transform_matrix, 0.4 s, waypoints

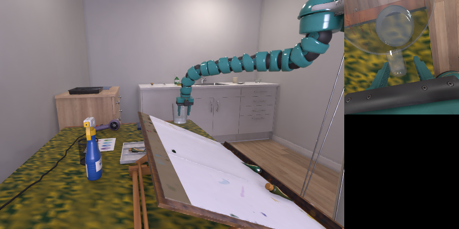R 577 -721 86, 1 -25 -97, -100 -3 0, 56. Camera 935 610 388, -20 -96 -22, -98 20 -1
matrix: 0.028 -1.000 0.007 0.577 -0.967 -0.029 -0.253 -0.721 0.253 0.001 -0.967 0.086; gripper: 0.056

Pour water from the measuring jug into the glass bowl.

matrix: 0.027 -1.000 0.010 0.577 -0.965 -0.029 -0.260 -0.724 0.260 -0.002 -0.966 0.076
